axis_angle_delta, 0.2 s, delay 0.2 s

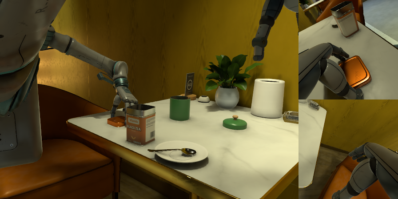R 514 -249 1047, 0 0 -100, 99 -15 0, 93, tips 15 -10 122, 21 103 119, 4 105 123, -13 105 119, -28 102 98. L 445 386 767, -28 -9 -96, -31 95 0, 85, tips 15 2 122, 24 -98 121, 6 -98 123, -9 -31 78, -18 -32 70. Camera 107 -544 1058, 44 88 -21, 90 -44 2

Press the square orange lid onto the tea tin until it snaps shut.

right thumb: 0.0 0.0 0.0
left gripper: 6.4; thumb: 0.0 -0.1 0.0; index: 0.0 1.2 0.3; middle: 0.0 1.0 0.0; ring: 0.0 0.0 0.0; little: 0.0 0.0 0.1
